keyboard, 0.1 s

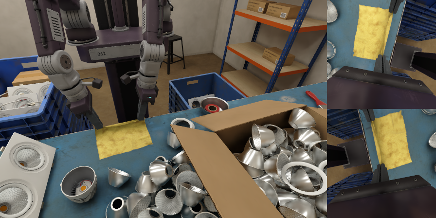R -250 457 476, 19 98 8, 30 1 -95, 1. L -95 457 523, -22 97 -6, -30 -1 95, 2. Camera 512, -1 63 78, 100 1 0

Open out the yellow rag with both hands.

R> d6 r5 s16 z2 L> d5 r4 s15 j1 z2
